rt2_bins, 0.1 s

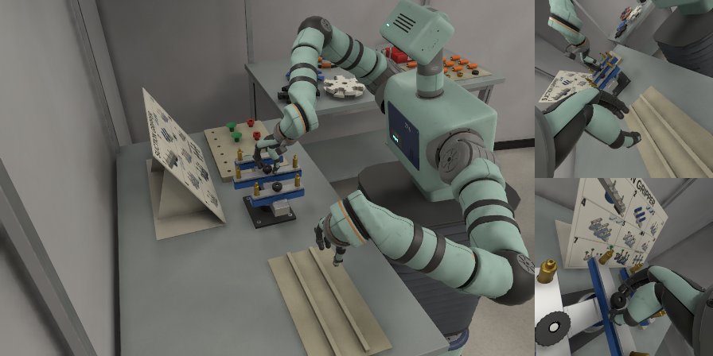R 508 7 125, 0 0 -100, 65 -76 0, 34, tips 12 16 104, 18 62 105, 4 62 106. L 442 357 139, 1 0 -100, -13 99 0, 36, tips 13 -15 104, 18 -64 105, 3 -63 105. Base. Camera 656 911 750, -13 -80 -58, -98 18 -3

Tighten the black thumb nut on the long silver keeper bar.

0 128 127 128 128 128 139 149 128 128 128 128 128 128 128 128 128 128 128 128 128 128 128 141 128 128 128 128 128 128 128 128 128 128 128 128
